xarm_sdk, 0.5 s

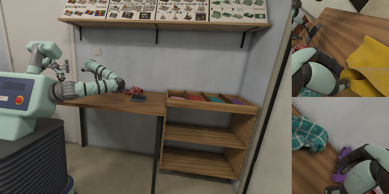R 573 -209 937, 25 0 -97, 97 0 25, 33, tips 13 16 105, 18 62 105, 3 62 105. L 523 117 915, 0 0 -100, 7 100 0, 0, tips 12 -35 103, 18 -46 105, 3 -45 104. Base. Camera -596 -799 1158, 95 13 -27, 15 -99 6
right.set_servo_cartesian([573.4, -209.0, 936.7, 165.5, -0.1, 90.2])
right.set_gripper_position(351)
right.move_thumb(12.6, 16.3, 104.9)
right.move_index(17.7, 62.1, 105.5)
right.move_middle(3.3, 62.3, 105.5)
left.set_servo_cartesian([523.4, 116.8, 915.3, 180.0, 0.2, 176.0])
left.set_gripper_position(0)
left.move_thumb(12.2, -34.7, 103.4)
left.move_index(18.3, -45.6, 104.9)
left.move_middle(3.4, -45.0, 104.3)
base.move(0.0, 0.0, 0.0)

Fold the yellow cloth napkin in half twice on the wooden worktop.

right.set_servo_cartesian([573.3, -209.0, 936.8, 165.5, -0.2, 90.2])
right.set_gripper_position(348)
right.move_thumb(12.8, 16.1, 104.9)
right.move_index(17.7, 61.8, 105.4)
right.move_middle(3.4, 62.0, 105.4)
left.set_servo_cartesian([521.2, 70.8, 910.2, 166.6, 0.0, 175.9])
left.move_thumb(14.9, -52.9, 95.6)
left.move_index(16.3, -32.7, 100.0)
left.move_middle(3.9, -41.0, 102.5)
base.move(-0.1, -0.1, 0.0)
